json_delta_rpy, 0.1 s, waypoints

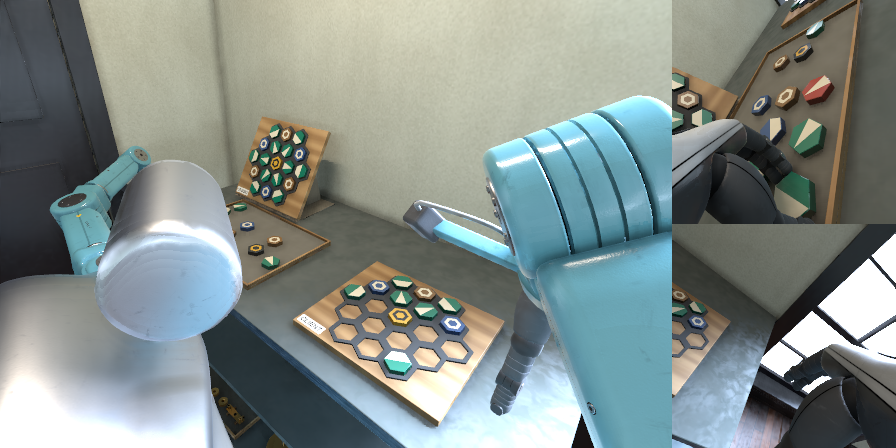R 482 -297 296, 0 0 -100, 100 0 0, 96, tips 15 -12 123, 21 106 124, 4 106 125. L 367 712 25, 0 0 -100, -87 49 0, 48, tips 15 -15 125, 21 -79 126, 4 -79 126. Base. Camera 199 -374 550, 51 73 -46, 83 -56 3

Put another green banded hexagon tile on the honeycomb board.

{"left": {"position": {"x": 0.2, "y": -0.2, "z": 0.2}, "grip": 0.41, "thumb": {"thumb_x": 1.0, "thumb_y": -6.0, "thumb_z": 0.0}, "index": {"index_x": 0.0, "index_y": 5.0, "index_z": 0.0}, "middle": {"middle_x": 0.0, "middle_y": 5.0, "middle_z": 0.0}}, "base": {"forward": -0.3, "left": 0.4, "turn_left": 0.0}}
